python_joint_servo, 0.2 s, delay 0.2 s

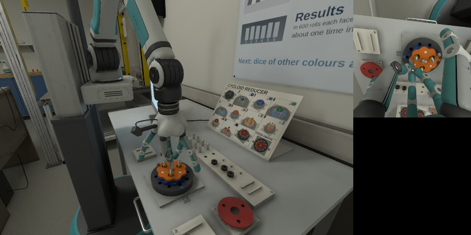R joints 66 32 116 1 32 -120, 254 -425 140, 1 0 -100, 60 80 0, 6, tips 0 -10 146, 90 -29 145, 7 9 146, -7 9 147, -89 -29 145. Torso joints 671. Base. Camera 162 -835 436, 25 90 -37, 96 -28 -3
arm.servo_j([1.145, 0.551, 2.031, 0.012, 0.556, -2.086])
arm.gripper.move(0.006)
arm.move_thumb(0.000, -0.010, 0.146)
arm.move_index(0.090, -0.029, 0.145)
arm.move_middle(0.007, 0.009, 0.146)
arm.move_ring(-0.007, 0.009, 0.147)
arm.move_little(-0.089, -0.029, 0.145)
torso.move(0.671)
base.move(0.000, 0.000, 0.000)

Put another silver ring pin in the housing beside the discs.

arm.servo_j([1.181, 0.636, 2.008, 0.006, 0.493, -2.230])
arm.gripper.move(0.000)
arm.move_thumb(0.000, 0.011, 0.132)
arm.move_index(0.089, -0.029, 0.145)
arm.move_middle(-0.004, -0.005, 0.135)
arm.move_ring(0.005, -0.008, 0.134)
